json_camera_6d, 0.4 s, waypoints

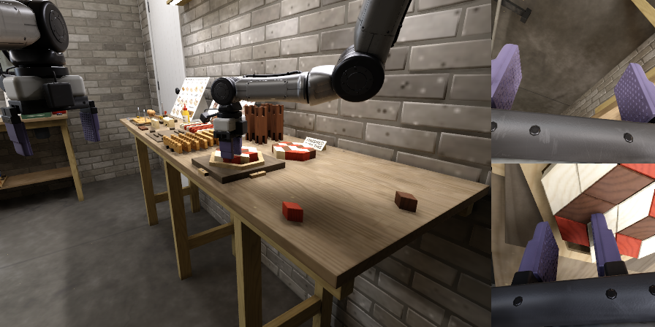R -41 -33 787, 3 95 31, 46 -29 84, 36. L -315 -40 460, 3 95 31, 57 -27 78, 94. Base. Camera 274, -3 -95 -31
{"right": {"position": [-0.041, -0.033, 0.787], "rotation": [-0.885, -0.120, 0.449, 0.464, -0.292, 0.836], "gripper": 0.036}, "left": {"position": [-0.315, -0.040, 0.460], "rotation": [-0.822, -0.153, 0.548, 0.568, -0.274, 0.776], "gripper": 0.094}, "base": [0.000, 0.000, 0.000]}

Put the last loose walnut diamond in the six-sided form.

{"right": {"position": [-0.020, -0.050, 0.767], "rotation": [-0.877, -0.126, 0.463, 0.479, -0.290, 0.829], "gripper": 0.036}, "left": {"position": [-0.315, -0.040, 0.459], "rotation": [-0.822, -0.153, 0.548, 0.568, -0.274, 0.776], "gripper": 0.094}, "base": [0.000, 0.000, 0.000]}
